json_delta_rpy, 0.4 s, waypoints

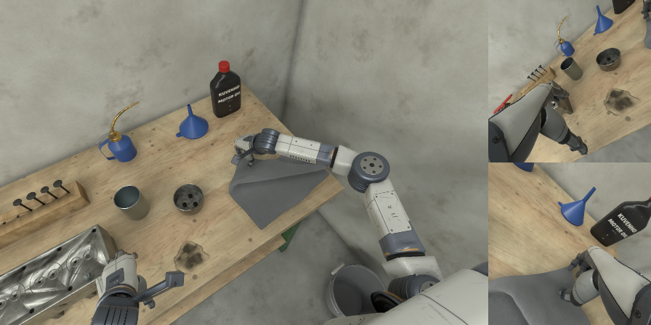R 623 -167 21, -4 -1 -100, 100 3 -4, 24, tips 15 20 124, 15 74 125, 7 44 74, -10 40 66, -21 39 59. L 409 260 151, 0 0 -100, -100 0 0, 96, tips 15 12 123, 21 -106 124, 4 -106 125, -13 -107 122, -28 -104 102. Camera 202 118 790, 45 -30 -84, -55 -83 0

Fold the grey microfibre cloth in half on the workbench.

{"right": {"position": {"x": 0.5, "y": 0.3, "z": -10.5}, "rotation": {"roll": 0.0, "pitch": -0.2, "yaw": 0.1}, "thumb": {"thumb_x": 0.1, "thumb_y": -0.1, "thumb_z": 0.0}, "index": {"index_x": 0.0, "index_y": 0.2, "index_z": 0.2}, "middle": {"middle_x": 0.0, "middle_y": 0.1, "middle_z": -0.2}, "ring": {"ring_x": -0.1, "ring_y": 0.2, "ring_z": -0.8}, "little": {"little_x": 0.2, "little_y": -0.1, "little_z": 0.1}}, "left": {"position": {"x": 0.0, "y": 0.1, "z": -0.1}}}
